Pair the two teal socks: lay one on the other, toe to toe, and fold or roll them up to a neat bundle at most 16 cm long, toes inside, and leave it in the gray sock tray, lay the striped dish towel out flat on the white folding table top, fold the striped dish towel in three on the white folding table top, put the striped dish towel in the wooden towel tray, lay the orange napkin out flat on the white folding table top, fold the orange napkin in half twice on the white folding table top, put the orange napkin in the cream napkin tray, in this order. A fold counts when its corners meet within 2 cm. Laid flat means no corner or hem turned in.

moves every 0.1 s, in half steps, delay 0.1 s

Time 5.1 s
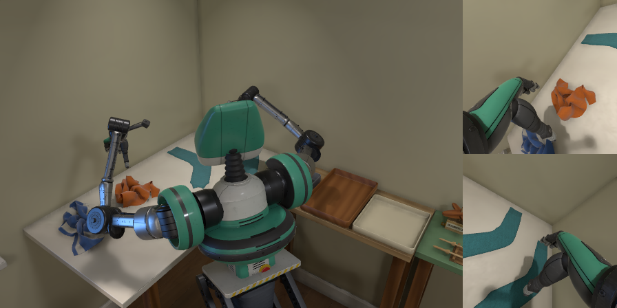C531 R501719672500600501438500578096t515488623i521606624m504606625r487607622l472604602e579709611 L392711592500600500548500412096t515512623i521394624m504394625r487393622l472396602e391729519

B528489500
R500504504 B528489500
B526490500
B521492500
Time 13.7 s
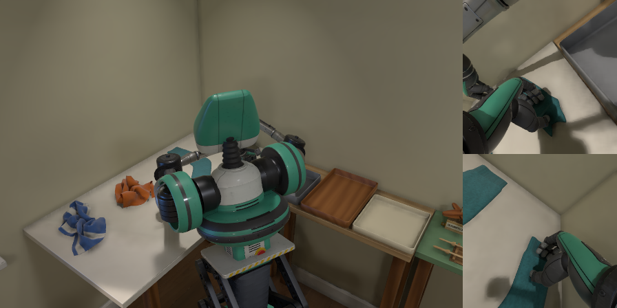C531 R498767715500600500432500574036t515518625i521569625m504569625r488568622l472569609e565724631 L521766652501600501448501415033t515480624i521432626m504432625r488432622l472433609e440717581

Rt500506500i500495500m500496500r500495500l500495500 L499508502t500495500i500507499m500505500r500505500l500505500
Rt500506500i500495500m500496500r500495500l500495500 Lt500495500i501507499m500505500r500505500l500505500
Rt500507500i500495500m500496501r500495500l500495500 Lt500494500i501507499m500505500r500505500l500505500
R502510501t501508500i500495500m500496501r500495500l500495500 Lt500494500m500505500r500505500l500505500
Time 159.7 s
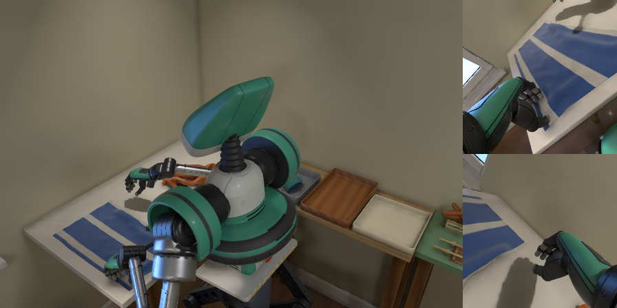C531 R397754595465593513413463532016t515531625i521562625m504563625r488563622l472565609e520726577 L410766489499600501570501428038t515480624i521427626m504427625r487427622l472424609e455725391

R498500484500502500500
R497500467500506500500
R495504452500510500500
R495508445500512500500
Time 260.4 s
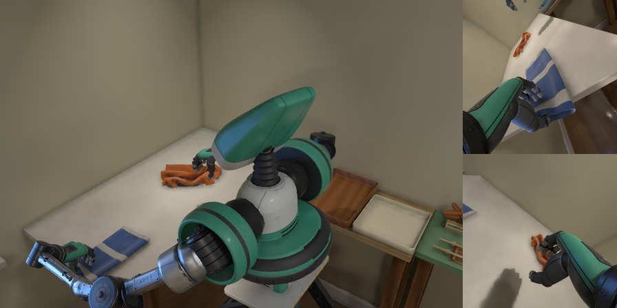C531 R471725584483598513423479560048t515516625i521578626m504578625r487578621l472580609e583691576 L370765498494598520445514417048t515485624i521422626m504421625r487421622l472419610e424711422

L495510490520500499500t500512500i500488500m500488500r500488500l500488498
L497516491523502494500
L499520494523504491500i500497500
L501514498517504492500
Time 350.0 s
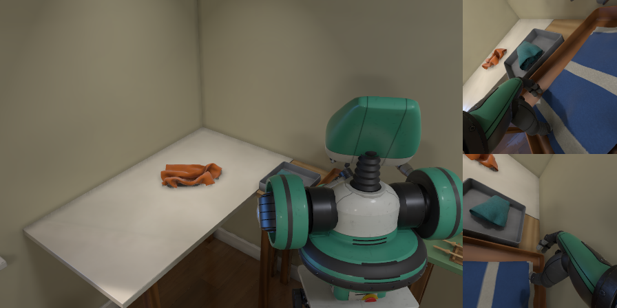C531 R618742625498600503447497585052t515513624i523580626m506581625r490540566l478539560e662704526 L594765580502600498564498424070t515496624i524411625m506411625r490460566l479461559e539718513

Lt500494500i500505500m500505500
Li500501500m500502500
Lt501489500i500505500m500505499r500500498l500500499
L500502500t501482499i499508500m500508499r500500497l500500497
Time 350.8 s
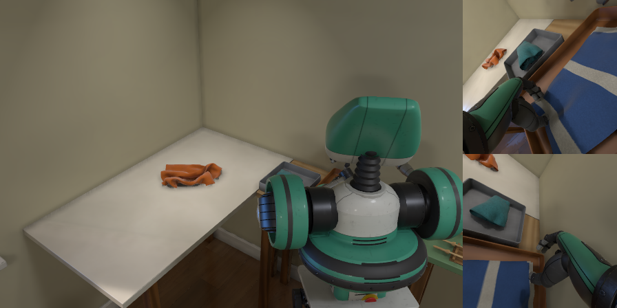C531 R618742625498600503447497585052t515513624i523580626m506581625r490540566l478539560e662704526 L594765580502600498564498424038t515477624i523423626m506424624r490460563l479461556e539717513

L499502502i500502500r500500497l500499498
Lt500501500r500499498
Lr500499500
Lr500499502l500501502
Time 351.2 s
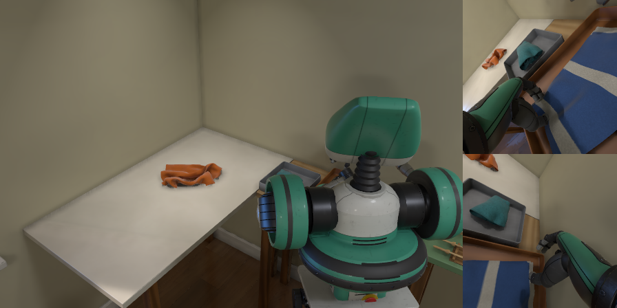C531 R618742625498600503447497585052t515513624i524580626m506581625r490540566l478539560e662704526 L594765581502600498564498424036t515478624i523427625m506427624r490459559l478459554e539717513

Lt500501501
Lm500500501r500500502l501501502
Lr500501502l501500502
L501504498m500501500
Li500501500m500501500r500500502
Ll500500501
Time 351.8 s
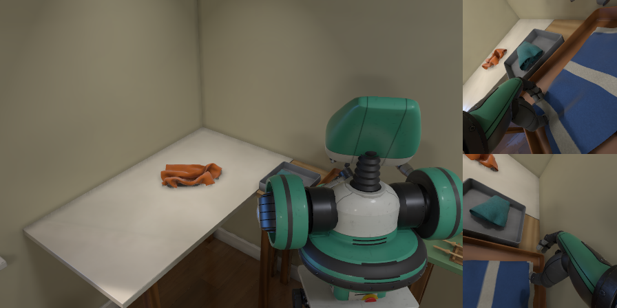C531 R618742625498600503447497585052t515513624i523580626m506581625r490540566l478539560e662704526 L594765581502600498564498424035t515478624i523428625m506428625r490459564l479460558e539717513

hold
Lm500501500
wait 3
Lt501500500
L501504498t500501500m500499500
L504504493t500506500i501495500m500495500r500501501l500501501
L507504490t500512500i500489500m500488500
L509504489t500515500i500486500m500486500r500500502l500500501
L509504489t501515500i500490500l500500501
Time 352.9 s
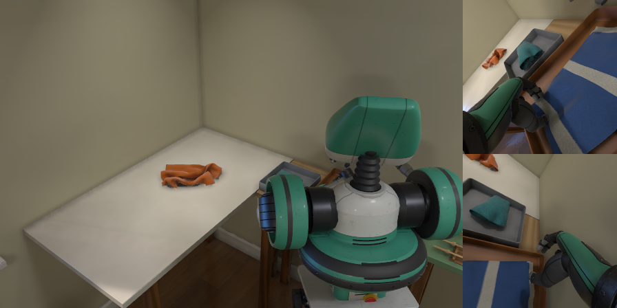C531 R618742625498600503447497585052t515513624i524580626m506581625r490540566l478539560e662704526 L595765580502600498564498424048t514483624i524420625m506420625r490460565l479461559e540718513

L508504491t501512500
L504502493t501509500
L503502495t501506500
hold
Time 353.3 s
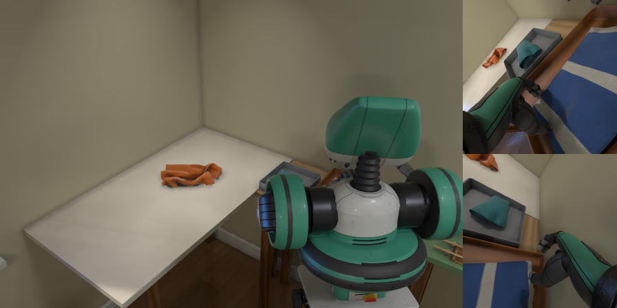C531 R618742625498600503447497585052t515513624i523580626m506581625r490540566l478539560e662704526 L596765578502600498564498424067t515495624i524413625m506413625r490459566l479461560e540718513

hold
Lt500501500
Lt501500500
Lt500499500
Lt500498501
hold
Lt500498500i497507500m498505500
Lm497505501
Li498507500
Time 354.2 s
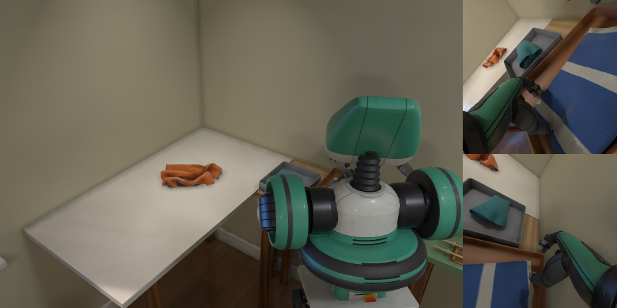C531 R618742625498600503447497585052t515513624i523580626m506581625r490540566l478539560e662704526 L596765578502600498564498424067t515496625i523414625m506413625r490459566l479461560e540718513

Li500506500m499504501
Li500506500m499504501
Li500505500
Lm500504501
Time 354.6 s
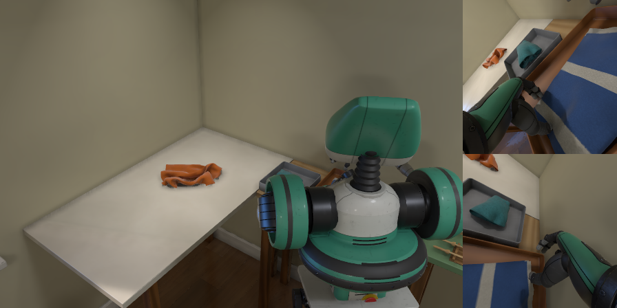C531 R618742625498600503447497585052t515513624i524580626m506581625r490540566l478539560e662704526 L596765578501600499564498424059t515496624i521424625m503418626r490459566l479461560e540718513

Lm500504501
Lm500504500
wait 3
L501500498496498495500
L502498501493496493500e496494507
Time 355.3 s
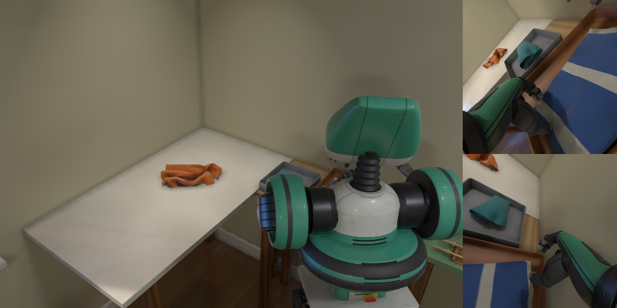C531 R618742625498600503447497585052t515513624i523580626m506581625r490540566l478539560e662704526 L596765578501600499564498424057t515495624i521426625m503421626r490459566l479461560e540718513

L502496501493496493500m500502500
L499492502493496493500m500503501e493488510
L499490502493496493500
L500500500500500500500m500502500
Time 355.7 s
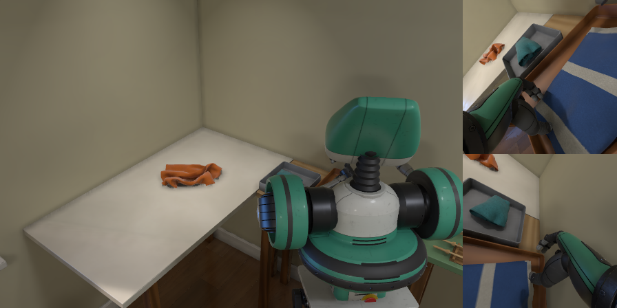C531 R618742625498600503447497585052t515513624i523580626m506581625r490540566l478539560e662704526 L596764578506600494566491426055t515495624i521426625m503424627r490459566l479461560e539717514

hold
hold
hold
hold
hold
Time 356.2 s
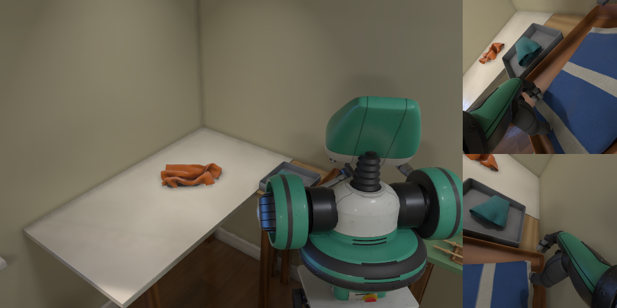C531 R618742625498600503447497585052t515513624i523580626m506581625r490540566l478539560e662704526 L596764578506600494567491426054t515495624i521426625m503426627r490459566l479461560e539716515

L500500500493500503500
L502500501486500507500
L503500502487500508500
hold
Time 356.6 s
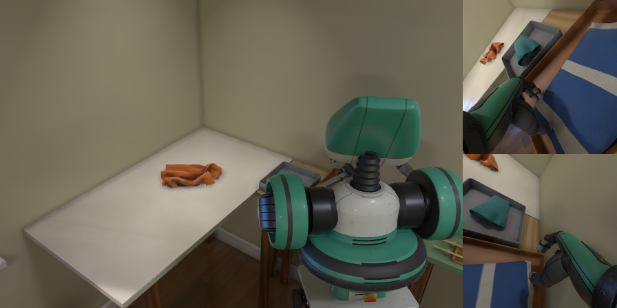C531 R618742625498600503447497585052t515513624i523580626m506581625r490540566l478539560e662704526 L596764578503599487567489427054t515495624i521426625m503426627r490459566l479461560e542714515

L500502500497500501500
hold
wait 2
L497500501
L494502501
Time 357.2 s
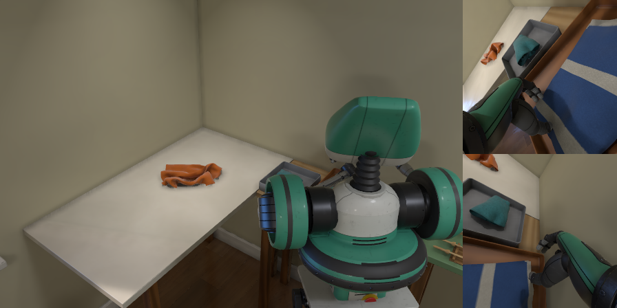C531 R618742625498600503447497585052t515513624i523580626m506581625r490540566l478539560e662704526 L596764578502599486567488427054t515495624i521426625m503426627r490459566l479461560e544713516

L491502503
L487500506
L486502507
L486502507
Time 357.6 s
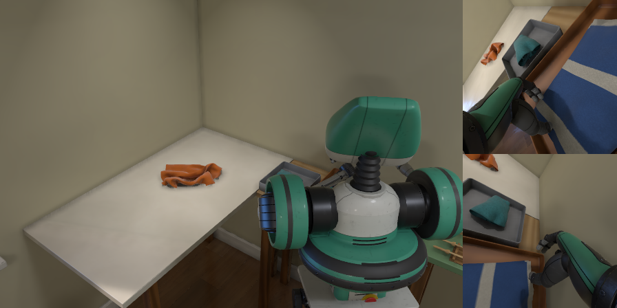C531 R618742625498600503447497585052t515513624i523580626m506581625r490540566l478539560e662704526 L594764579502599486567488427053t515495624i521427625m503426627r490459566l479461560e542713516

L490500505
L491500503
L493500503
L496502502
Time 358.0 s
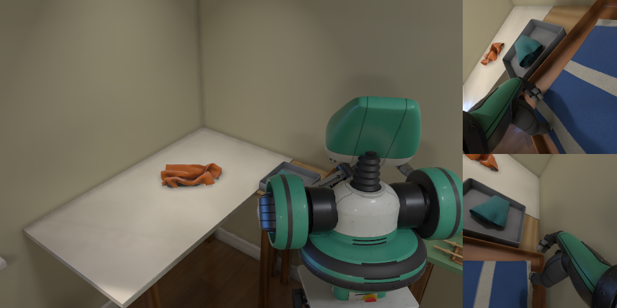C531 R618742625498600503447497585052t515513624i523580626m506581625r490540566l478539560e662704526 L592764580502599486567488427053t515495624i521428625m503426627r490459566l479461560e541713516

hold
hold
hold
L500502500502500501500
L501502498504500505500
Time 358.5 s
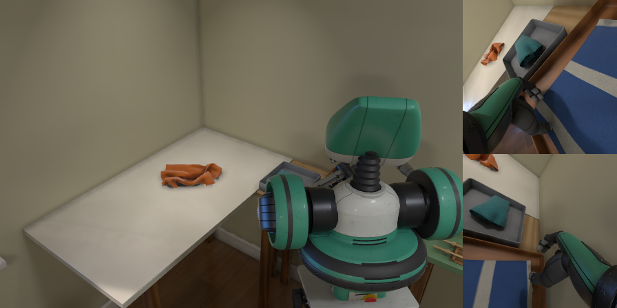C531 R618742625498600503447497585052t515513624i523580626m506581625r490540566l478539560e662704526 L592764581502599486567488427053t515495624i521428625m503426627r490459566l479461560e541713516

L501502498506500506500
L501502498507500507500
L501502498507500504500
L501502498505500503500
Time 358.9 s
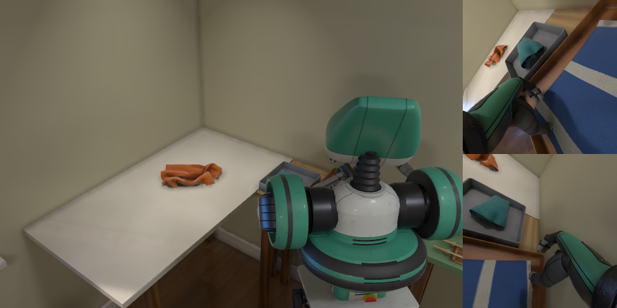C531 R618742625498600503447497585052t515513624i523580626m506581625r490540566l478539560e662704526 L592765581498599490567494426053t515495624i521428625m503426627r490459566l479461560e541714516

hold
L501502498501500503500
hold
hold
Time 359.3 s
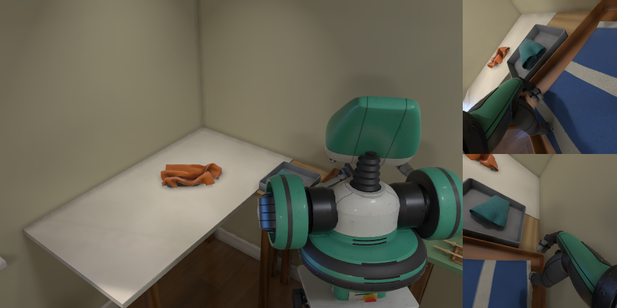C531 R618742625498600503447497585052t515513624i523580626m506581625r490540566l478539560e662704526 L592765581495600492567497426053t515495624i521427625m503426627r490459566l479461560e542714516

Li500503500
Li501503500
hold
Li501503500
Li500503500
Li500503500
Li500503500
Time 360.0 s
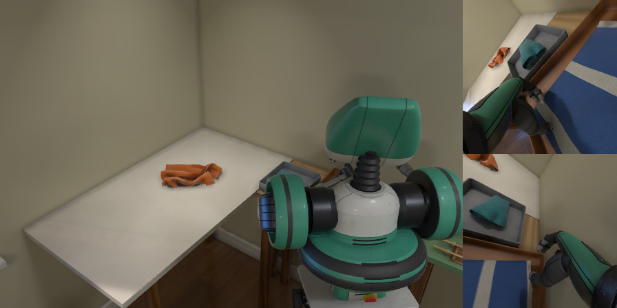C531 R618742625498600503447497585052t515513624i523580626m506581625r490540566l478539560e662704526 L592765581495600492568498426051t515495624i522432625m503426627r490459566l479461560e542714516

Li500503500
Li500503500
Li500503500
Li500503500
Li499503500
Li499503500
Li500503500
Li500503500
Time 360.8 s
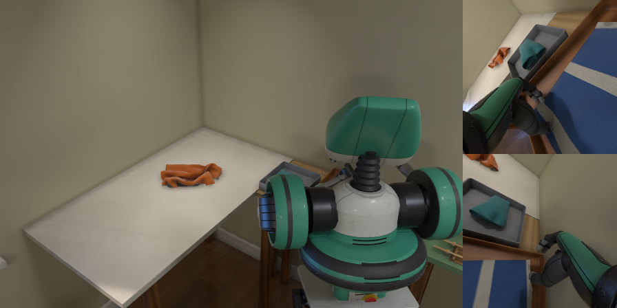C531 R618742625498600503447497585052t515513624i523580626m506581625r490540566l478539560e662704526 L592765581495600492567498426049t515495624i521437625m503426627r490459566l479461560e542714516

Li500503500
Li500503500
Li500503500
Li500503500
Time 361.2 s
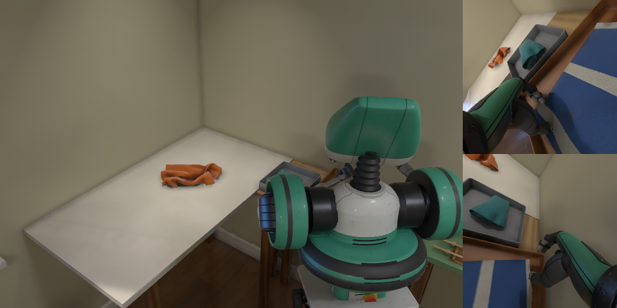C531 R618742625498600503447497585052t515513624i523580626m506581625r490540566l478539560e662704526 L592765581495600492567497426047t515495624i521441625m503426627r490459566l479461560e542714516

Li500503500
hold
hold
hold
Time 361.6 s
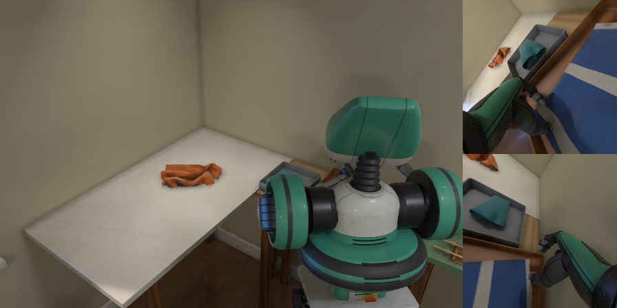C531 R618742625498600503447497585052t515513624i523580626m506581625r490540566l478539560e662704526 L592765581495600492567497426045t515495624i521444626m503426627r490459566l479461560e542714516

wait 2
R503508499502500501500 L502500501503506499500t500492500i502477499m503494498
R507516497 L504498500507512500500t500495500i503466498m503490499e480500506
R508528495503500502500 L504496500510518499500i503465496e469496511
R507538497505500503500 L505496503513520499500i502480497e466492512
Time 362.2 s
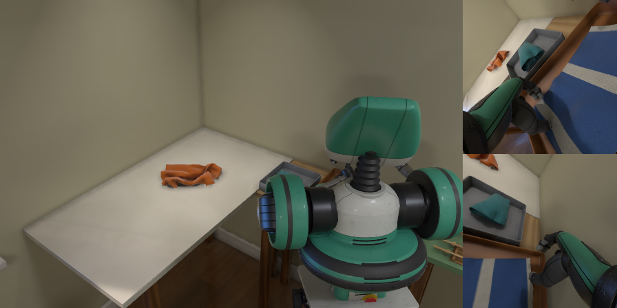C531 R619745625498600504447495585052t515513624i524580626m506581625r490540566l478539560e663706525 L593765581495600497561501421060t515491624i524414624m506417625r490459566l479461560e538714517

R508546495505500503500 L506496502513520499500i500500501e466490512
R506550494507500504500 L504496500512520500500i499507503
R506552494507500504500 L504498500509518501500i499508503
R505550496507500504500 L504496500507512500500t499499501
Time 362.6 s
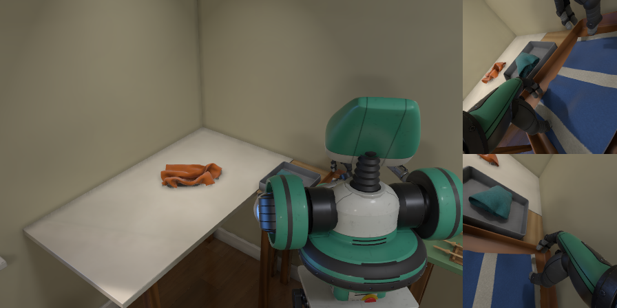C531 R621756624495599509447490584052t515513624i524580626m506581625r490540566l478539560e665712521 L594764582495600507549508413061t515491624i524414625m506416626r490459566l479461560e532713518

R502542497505500503500 L503498499506508499500i500502500
R501530498503500502500 L500500500503506499500
R500516500 L500500500t500499500
R500504500
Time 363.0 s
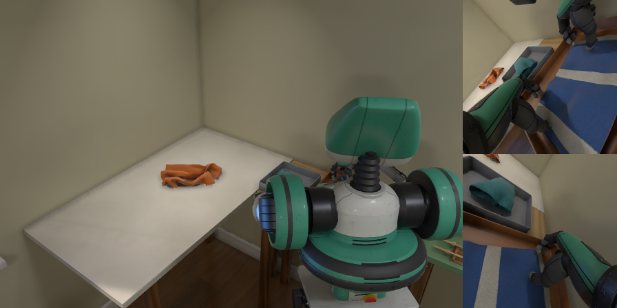C531 R621763624493599511447487584052t515513624i523580626m506581625r490540566l478539560e664714519 L594764582496599509545510411059t515490625i524416625m506416626r490459566l479461560e530713518

Lt500499499
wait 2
R500500500
R500502500 L500502500
hold
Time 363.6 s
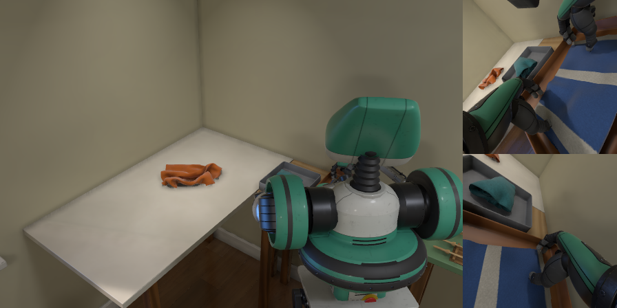C531 R621763624493599511447487584052t515513624i523580626m506581625r490540566l478539560e664714519 L594764582496599509545510411059t515490624i524416625m506416626r490459566l479461560e530713518

R500502500 L500502500t500501500
R500502500
R500504500 L501502498
R505504496 L502502497
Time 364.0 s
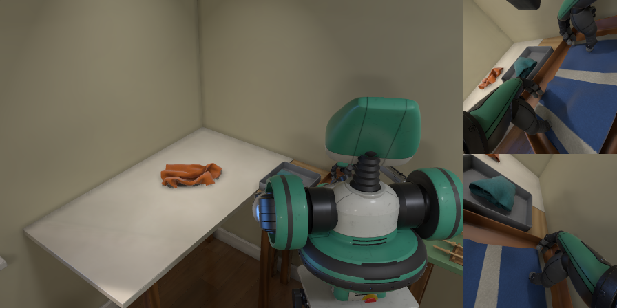C531 R621764624493599511447487584052t515513624i523580626m506581625r490540566l478539560e664714519 L594764582496600509545510411059t515490624i524416625m506416626r490459566l479461560e531713518

R511502490 L506502494
R519502486 L510502492
R524502482 L512502489
R526502479 L515502488t501501501
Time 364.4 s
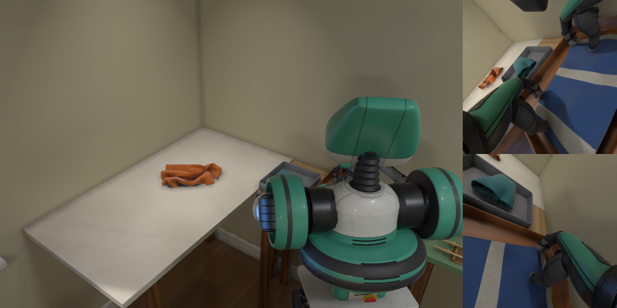C531 R624764622493599512447486584052t515514624i523580626m506581625r490540566l478539560e666715517 L596764581496600509545510411058t514489624i524416625m506416626r490459566l479461560e531713518

R527504477 L515502488
R526504479 L512502489t501502501
R525504480 L512504489
R524502482500500500500t500497500 L512504489
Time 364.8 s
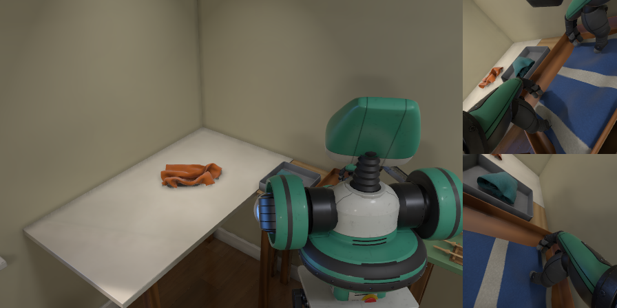C531 R629764617493599512447486584050t515515624i523580626m506581625r490540566l478539560e672716513 L598764578496599509545510411058t514489625i524416625m506416626r490459566l479461560e533714517

R520504484 L511502490t502503500
R513504492 Lt502504500
Rt500496500 Lt502504499
Lt501504499
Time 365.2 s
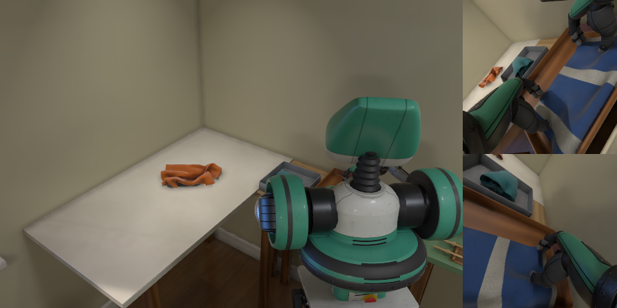C531 R633764615493599512447486584051t515515624i523580626m506581625r490540566l478539560e675717510 L600764577496600509545510411058t515489625i524416625m506416626r490459566l479461560e535714517

Rt499496501
hold
Rt499496501
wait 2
R499486502 L501498498497498501500
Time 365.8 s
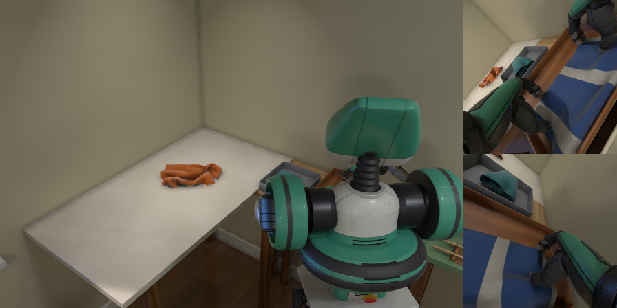C531 R633764615493599512447486584052t515514625i523580626m506581625r490540566l478539560e675717510 L600764577496600509545510411060t515491624i524416625m506416626r490459566l479461560e535714517

R498466503500502500500 L500492496494496498500t500502501e505486508
R492446509t500499499 L500488493489492498500e505476515
R484438514500502500500t500502499 L500486493487490499500t500499501e508474517
R477444516498502499500 L501492491484488499500t500498500e512476515
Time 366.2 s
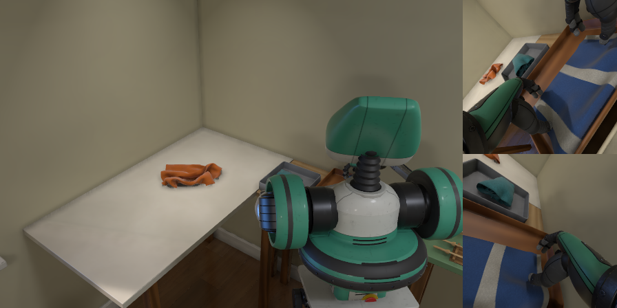C531 R632756616493599512448486584055t515511625i523580626m506581625r490540566l478539560e676715511 L600763576497600503549504413062t516493625i524416625m506416626r490459566l479461560e535711519

R474450521498502499500 L501496491482486498500t499498500e514474511
R470460524497502498500t500501500 L503500492483486496500e515476510
R469470523497502498500 L504500493486488496500e513478509
R473480520 L502502494489490498500
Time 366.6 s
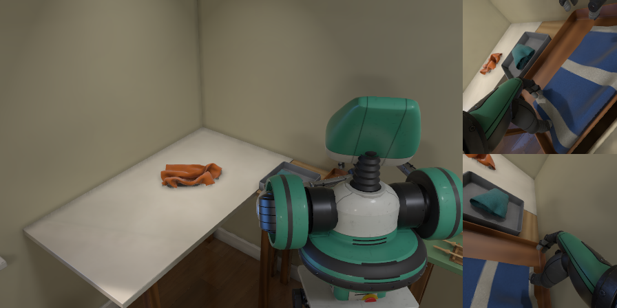C531 R625746621494599510450489586053t515513624i523580626m506581625r490540566l478539560e671710518 L601762573500599490558492419060t515491625i524416625m506416626r490459566l479461560e539705522

R480488516498502499500 L500502496491494499500e508488505
R487494508
hold
L501500498500500500500
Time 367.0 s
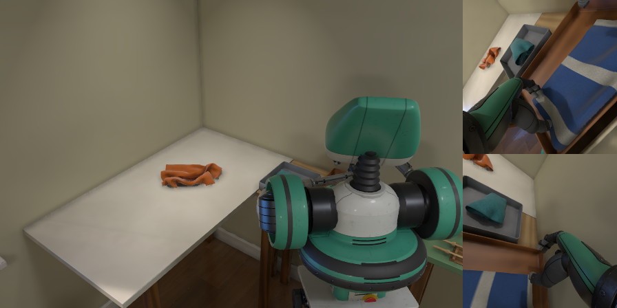C531 R622744623495599509450490586053t515513624i523580626m506581625r490540566l478539560e668709521 L601762573500599486560488421060t515491625i524416625m506416626r490459566l479461560e540704522

hold
L498500499
L491498503499498502500
L482500505e488490507
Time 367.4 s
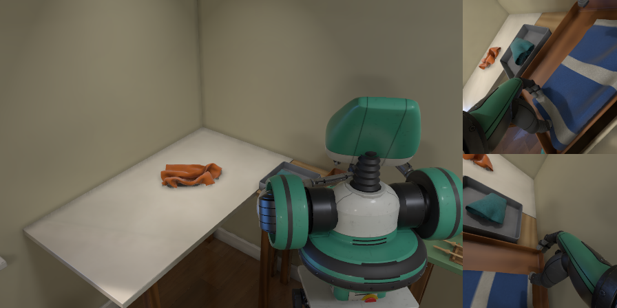C531 R622744623495599509450490586053t515513624i523580626m506581625r490540566l478539560e668709521 L601763573500599486560488421060t515491625i524416625m506416626r490459566l479461560e540704522

L483504504499500502500
L487508501499500502500e492490505
hold
hold
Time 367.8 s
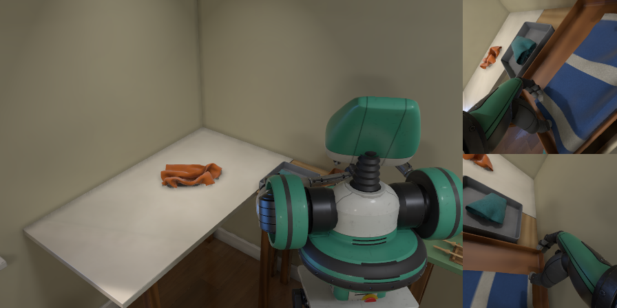C531 R622744623495599509450490586053t515513624i523580626m506581625r490540566l478539560e668709521 L598764573499599485561489422060t515491625i524416625m506416626r490459566l479461560e538702523

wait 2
L500500500
L500500500498500499500
L500502500
hold
